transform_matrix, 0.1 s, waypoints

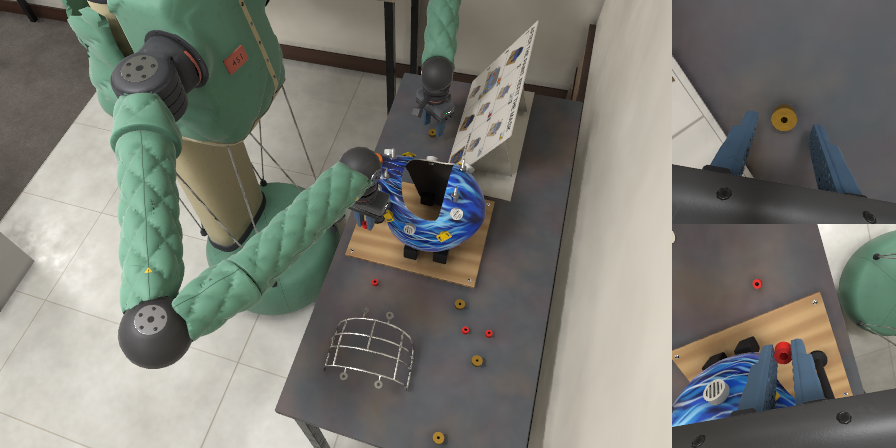R 546 -210 924, 0 0 -100, -100 5 0, 15. L 548 259 761, 0 0 -100, -87 50 0, 48. Base. Camera 881 -822 2044, -30 44 -85, 90 43 -10
right matrix: -0.049 -0.999 0.003 0.546 -0.999 0.049 -0.003 -0.210 0.003 -0.004 -1.000 0.924; gripper: 0.015
left matrix: -0.501 -0.866 -0.001 0.548 -0.866 0.501 0.001 0.259 0.000 0.001 -1.000 0.761; gripper: 0.048
base: 0.000 0.000 0.000

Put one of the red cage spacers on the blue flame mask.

right matrix: -0.173 -0.985 0.003 0.550 -0.985 0.173 0.000 -0.149 -0.001 -0.003 -1.000 1.007; gripper: 0.000
left matrix: -0.500 -0.866 -0.003 0.548 -0.866 0.500 -0.003 0.259 0.004 0.001 -1.000 0.762
